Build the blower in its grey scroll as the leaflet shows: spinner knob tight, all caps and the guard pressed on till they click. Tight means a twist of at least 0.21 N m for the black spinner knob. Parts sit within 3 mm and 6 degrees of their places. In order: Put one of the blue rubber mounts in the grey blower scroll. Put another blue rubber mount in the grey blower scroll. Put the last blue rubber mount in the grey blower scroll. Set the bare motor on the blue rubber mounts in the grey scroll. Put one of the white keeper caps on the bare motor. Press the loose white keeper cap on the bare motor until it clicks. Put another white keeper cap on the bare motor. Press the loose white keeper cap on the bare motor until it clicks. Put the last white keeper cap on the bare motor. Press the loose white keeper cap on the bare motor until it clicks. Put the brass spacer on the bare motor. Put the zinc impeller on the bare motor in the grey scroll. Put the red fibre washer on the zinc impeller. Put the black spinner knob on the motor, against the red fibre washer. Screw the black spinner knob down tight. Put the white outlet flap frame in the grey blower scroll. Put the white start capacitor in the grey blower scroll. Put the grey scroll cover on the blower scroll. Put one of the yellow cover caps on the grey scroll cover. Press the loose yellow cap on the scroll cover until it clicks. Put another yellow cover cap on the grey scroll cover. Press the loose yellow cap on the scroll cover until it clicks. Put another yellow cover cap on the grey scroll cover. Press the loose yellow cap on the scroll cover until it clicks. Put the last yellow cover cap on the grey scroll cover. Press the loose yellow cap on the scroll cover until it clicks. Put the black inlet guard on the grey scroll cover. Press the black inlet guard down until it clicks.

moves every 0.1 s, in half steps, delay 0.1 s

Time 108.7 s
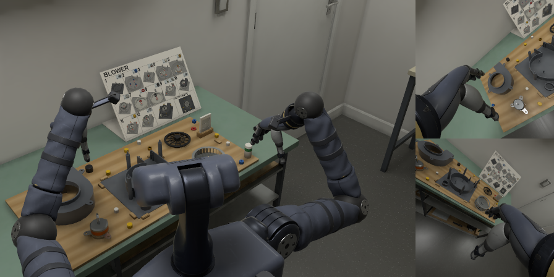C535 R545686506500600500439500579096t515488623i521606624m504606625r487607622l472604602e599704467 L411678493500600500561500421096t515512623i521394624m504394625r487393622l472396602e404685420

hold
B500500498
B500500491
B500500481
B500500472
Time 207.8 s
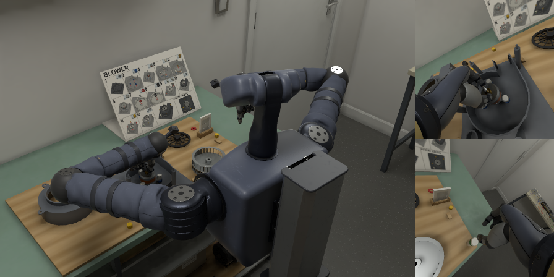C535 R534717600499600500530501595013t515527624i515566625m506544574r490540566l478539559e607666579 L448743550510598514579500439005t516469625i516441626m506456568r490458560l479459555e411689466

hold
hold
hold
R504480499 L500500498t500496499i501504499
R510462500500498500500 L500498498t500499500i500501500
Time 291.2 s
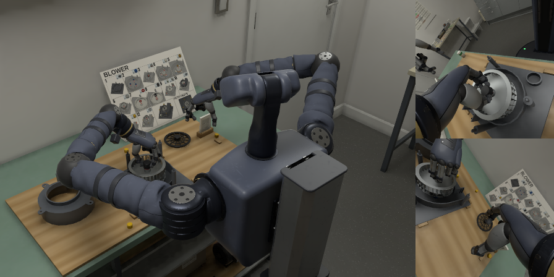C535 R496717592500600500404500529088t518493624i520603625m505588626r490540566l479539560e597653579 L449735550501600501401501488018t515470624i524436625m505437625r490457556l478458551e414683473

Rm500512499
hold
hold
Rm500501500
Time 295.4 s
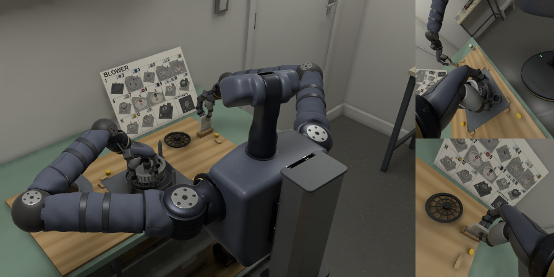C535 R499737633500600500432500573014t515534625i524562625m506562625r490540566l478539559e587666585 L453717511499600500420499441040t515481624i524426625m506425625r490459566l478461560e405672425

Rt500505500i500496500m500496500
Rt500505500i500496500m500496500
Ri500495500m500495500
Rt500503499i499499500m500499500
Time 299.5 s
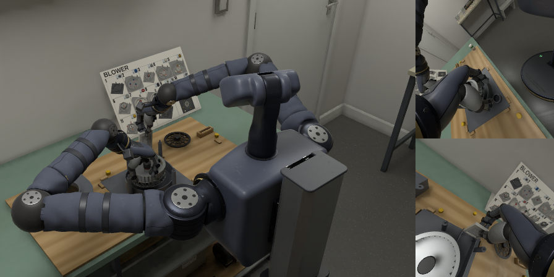C535 R445724581494600494431500573004t515539624i523558625m506558625r490543556l478542551e543654576 L453717511499600500420499441040t515481624i524426625m506425625r490459566l478461560e405672425

R500508500
R500506500
R502504500
R502504500
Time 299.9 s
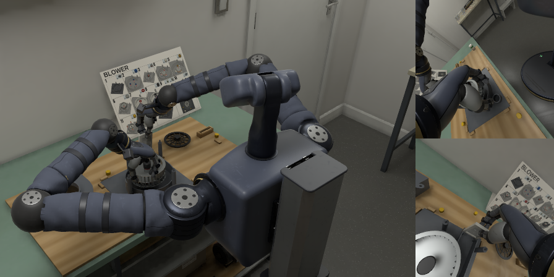C535 R445726581493600494431500572004t515539624i523558625m506558625r490543556l478542551e542655576 L453717511499600500420499441040t515481624i524426625m506425625r490459566l478461560e405672425

R503502503
hold
R501500502
hold
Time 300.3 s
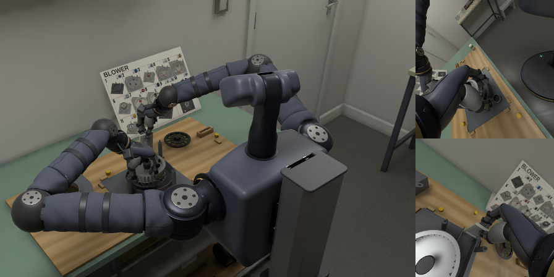C535 R445726581493600494431500572004t515539624i523558625m506558625r490543556l478542551e543655576 L453717511499600500420499441040t515481624i524426625m506425625r490459566l478461560e405672425

R500504500502500499500
R499506498503500497500
R497508495503500497500
R497510497503500497500
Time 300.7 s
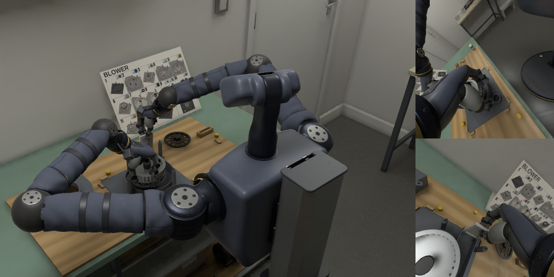C535 R445727581494600495431500572004t515539624i523558625m506558625r490543556l478542551e542655576 L453717511499600500420499441040t515481624i524426625m506425625r490459566l478461560e405672425

R497510497505500497500
R495510495505500497500
R495510495503500495500
R497510497503500495500
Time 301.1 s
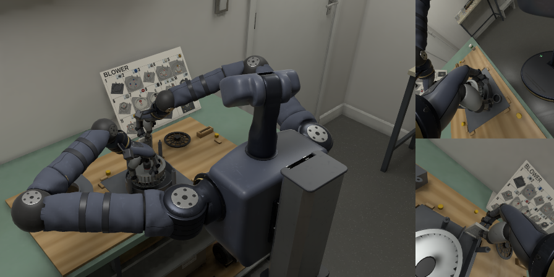C535 R444730580497600498431499572004t515539624i523558625m506558625r490543556l478542551e539656575 L453717511499600500420499441040t515481624i524426625m506425625r490459566l478461560e405672425

R497510497503500497500
R499510496502500499500e495516503
R500508498t500508497i500496499m499495498e500518506
R500508500e501512504
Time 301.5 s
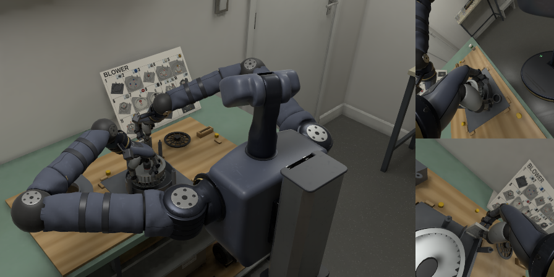C535 R444732580499600500431500572004t515539624i523558625m506558625r490543556l478542551e537658574 L453717511499600500420499441040t515481624i524426625m506425625r490459566l478461560e405672425

R500508500e500508502
R500510498
R500510498
R500508500
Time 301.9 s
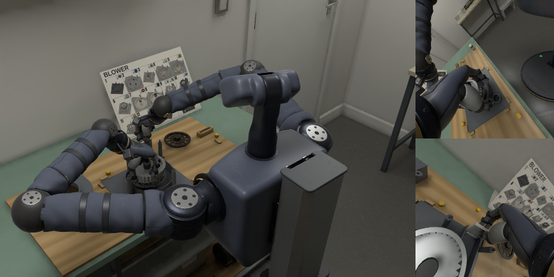C535 R444734580499600500431500572004t515539624i524558625m506557625r490543556l478542551e537660575 L453717511499600500420499441040t515481624i524426625m506425625r490459566l478461560e405673425

R500508500
R500510500
R500510498
hold
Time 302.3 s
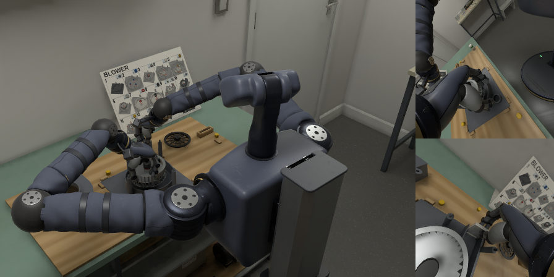C535 R443736580499600500431500572004t515539624i524558625m506557625r490543556l478542551e537661575 L453717511499600500420499441040t515481624i524426625m506425625r490459566l478461560e405673425

hold
hold
hold
R500502500
Rm500496499
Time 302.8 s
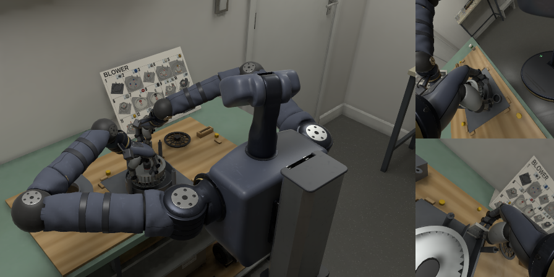C535 R444736580499600500431499572004t515539624i524558625m506557625r490543556l478542551e537661575 L453717511499600500420499441040t515481624i524426625m506425625r490459566l478461560e405673425

hold
hold
Rt500504499i500498499m500498499 L495478497
R500500500t500501500i500499500m500500499 L487460493500502500500
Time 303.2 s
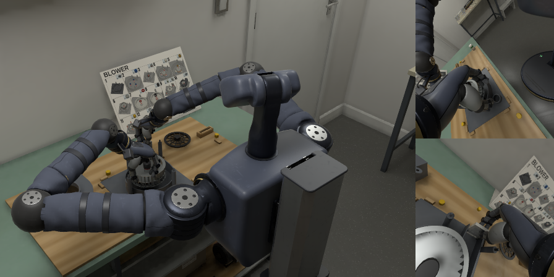C535 R444737580499600500431499572004t515538624i524558625m506557625r490543556l478542551e537661575 L452715510499600500419499441040t515481624i524426625m506425625r490459566l478461560e405672424

R500498500t500499500i500502500m500502500 L470462480500514498500
R500494500t500497500i500503500m500503500 L452474468500528500500
R502476500t500496500i500504500m500504500 L436488459500534500500e504502476
R506454500t500494500i500505500m500504500r500499502l500499501 L429500453500536500500
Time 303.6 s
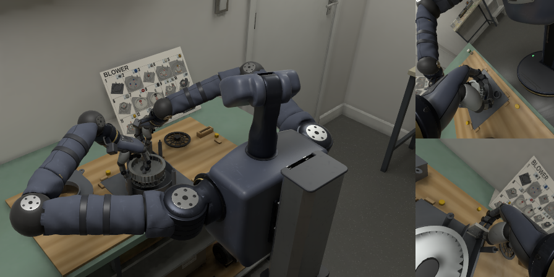C535 R444736580499600500431500572009t514536624i524560625m506560625r490543556l478542551e537661575 L445709506499600500412500452040t515481624i524426625m506425625r490459566l478461560e406672421

R524444504500492500500i500503500r500496503l501497503 L426500449500538500500
R546448507500484500500r500499505l501498505 L428500451500538500500
R569468513500474500500r500499504l500499503e584480527 L436510459498534500500
R586490517500466500500t501499500i499500500r500501505l500500502e604490530 L447524466498530501500
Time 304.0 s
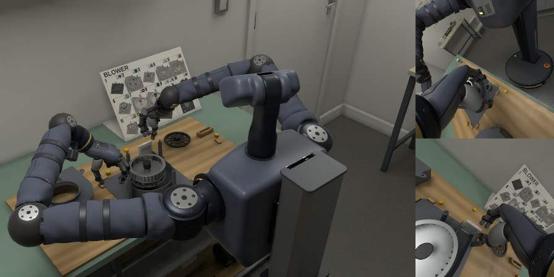C535 R453724581499600501423499564018t514531624i524564625m506563625r490541561l479539555e549655579 L428710494501600501402501481040t515481624i524426625m506425625r490459566l478461560e407674416

R597502516498462500500l500501503e614502529 L466534479498518501500
R599506515498462500500r500501503e616510523 L484538490
R601506515500462500500r500500502l500500503 L495526497
R603506515500462498500
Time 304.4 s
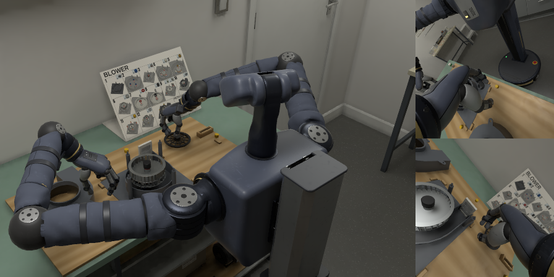C535 R471725584499600500410499543018t515530624i523564625m506563625r490542564l478540558e568656583 L423717491500600500401500489040t515481624i524426625m506425625r490459566l478461560e407676415

R603506517499462498500r500499501
R602504519498462500500r500499501l501500501
R600504519498462500500
R599504516500462498500
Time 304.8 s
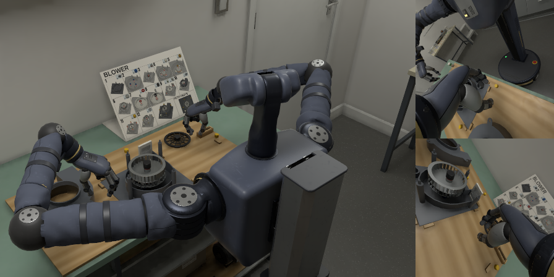C535 R494726588499600500401499516018t515530624i523564625m506563625r490540566l479539559e594662583 L423717491500600500401500488040t515481624i524426625m506425625r490459566l478461560e407676415

R597504516500462498500
R598508514499462498500e578532470
R597508516498462500500e565526469
R599508516499462498500
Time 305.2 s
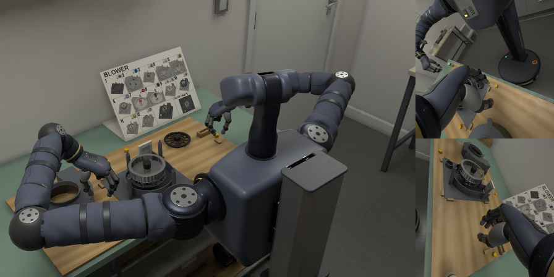C535 R517728591499600500401499484018t515530624i523564625m506563625r490540566l479539560e617671575 L423717491500600500401500488040t515481624i524426625m506425625r490459566l478461560e407676415

R601506517499462498500
R599508516499464498500
R583522515499468498500
R563540512499474498500
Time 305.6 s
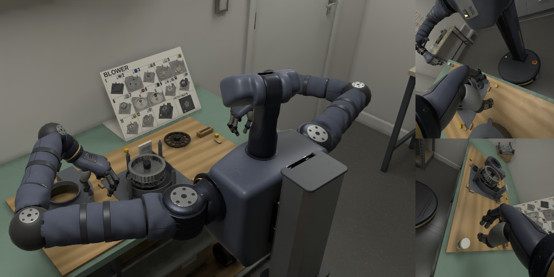C535 R536729594499600500408499462018t515530624i523564625m506563625r490540566l479539560e625675570 L423717491500600500401500488040t515481624i524426625m506425625r490459566l478461560e407676415

R535548507499486498500
R514544501
R504528499
hold
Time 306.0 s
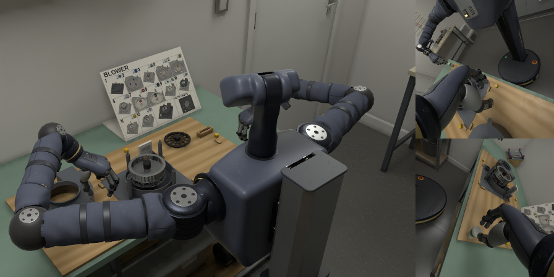C535 R543738595500600500411500453018t515530624i523564625m506563625r490540566l479539560e628678568 L423717491500600500401500488040t515481624i524426625m506425625r490459566l478461560e407676415

hold
hold
hold
R498510500t500495500i500504500m501504500
R498520500t500487500i500512500m501512500
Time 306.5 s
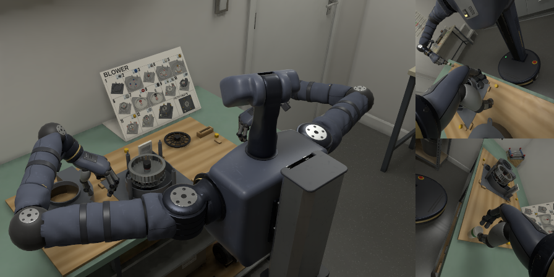C535 R543739595500600500411500454019t515530624i523564625m506564625r490540566l479539560e628678568 L423717491500600500401500488040t515481624i524426625m506425625r490459566l478461560e407676415

R500524500
R500524498t500492500m500508500
R500522498
R500520500
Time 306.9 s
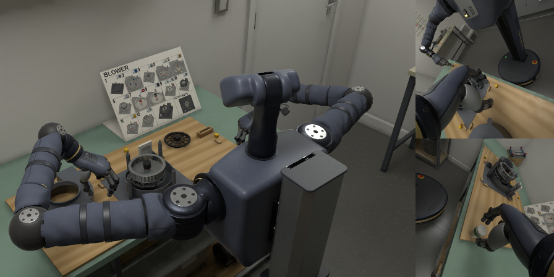C535 R542744595500600500411500454042t515518625i523575625m507575625r490540566l479539560e627679569 L423717491500600500401500488040t515481624i524426625m506425625r490459566l478461560e407676415

R500512500
hold
hold
Rt500506500i500496500m500496500
Rt500512500i500489500m500489500
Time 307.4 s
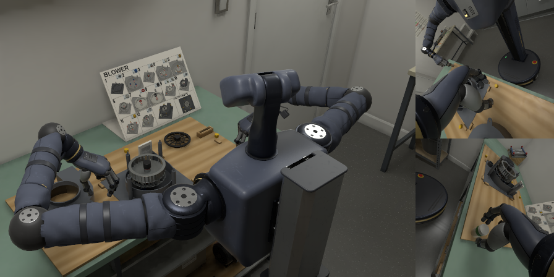C535 R542746595500600500411500454043t515518625i523576625m507576625r490540566l479539560e627679569 L423717491500600500401500488040t515481624i524426625m506425625r490459566l478461560e407676415

Rt500505499i500499500m500498500
Rt500502500i500499500m500498500
Rt500500499i500499500m500499500
Rt500505499i500495499m500495499r500500499l500500499
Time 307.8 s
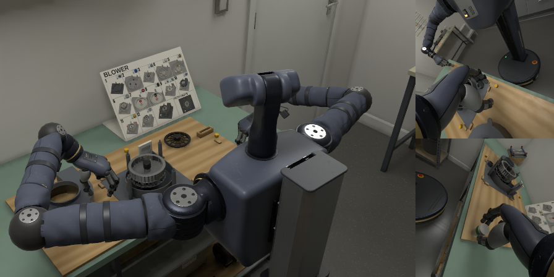C535 R542746595500600500411500454031t515525624i523571625m507570625r490540566l479539560e627679569 L423717491500600500401500488040t515481624i524426625m506425625r490459566l478461560e407676415

Rt500502500i500498500m500497500r499500500l500499500
Rt500498500i500499500
Rt500502500
Rt501507498i500497499m500497498r500500497l500501498
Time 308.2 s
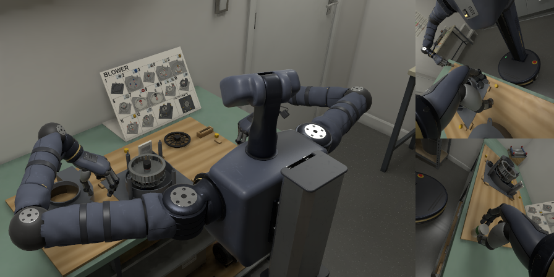C535 R542746595500600500411500454028t515525624i523567625m507568625r489540566l479538560e627679569 L423717491500600500401500488040t515481624i524426625m506425625r490459566l478461560e407676415

Rt501511498i500496499m500495498l501500497
Rl501501497
Ri499496499m499494498r500500497l501501497
Rt500508498
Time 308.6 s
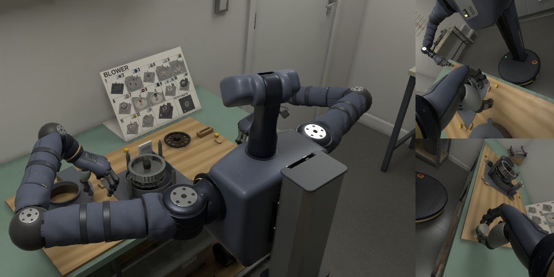C535 R542746595500600500411500454024t516528624i524567625m507567625r490540563l479539557e627679569 L423717491500600500401500488040t515481624i524426625m506425625r490459566l478461560e407676415

Ri499495499r500500497l500500498
Rt500509498r500501497l500500498
hold
R500496500m500494499r500501497l500501498
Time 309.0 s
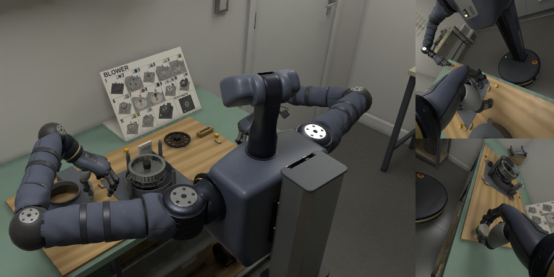C535 R542746595500600500411500454024t515528624i523566625m506567625r490541559l478540554e627679569 L423717491500600500401500488040t515481624i524426625m506425625r490459566l478461560e407676415

R498478500
R495458497
R478438482i500496499r500501499l500501498
R459430467500502500500e491480504
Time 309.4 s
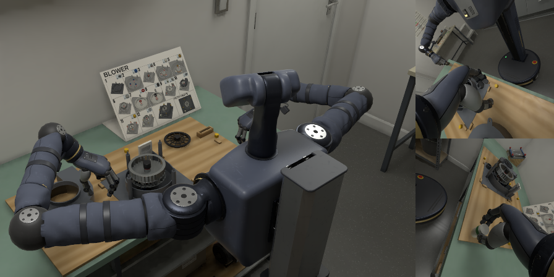C535 R541740594500600500411500454024t515527624i523566625m506566625r490541557l478541552e627679569 L423717491500600500401500488040t515481624i524426625m506425625r490459566l478461560e407676415

R437436453500506500500
R426448442500506500500r500501499
R425458436500506500500
R427460436500506500500
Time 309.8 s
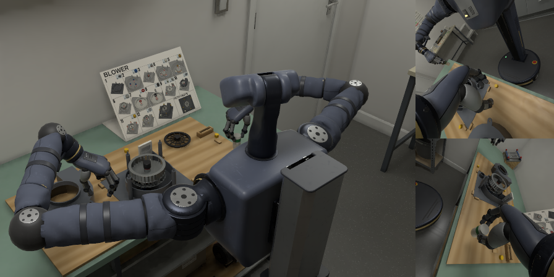C535 R528727583500600500410500457024t515528624i524565625m506566625r490542556l478542551e623675571 L423717491500600500401500488040t515481624i524426625m506425625r490459566l478461560e407677415

R426460434500506500500e454468526
R422460433500506502500e440456526
R422466433500506502500
R420472433500508500500
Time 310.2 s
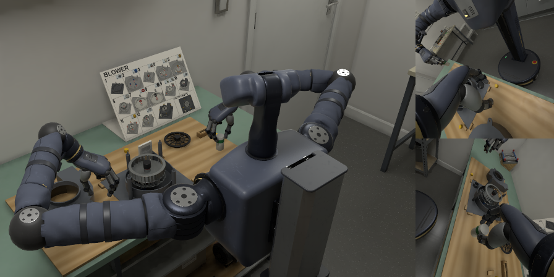C535 R509718567500600500408500461024t515528624i524565625m506566625r490543556l478542550e609665578 L423717491500600500401500488040t515481624i524426625m506425625r490459566l478461560e407676415

R420476433500508500500
R420478433500506502500e414454516
R420482433500506502500e407450508
R418488432500508502500e401450500 L500500498
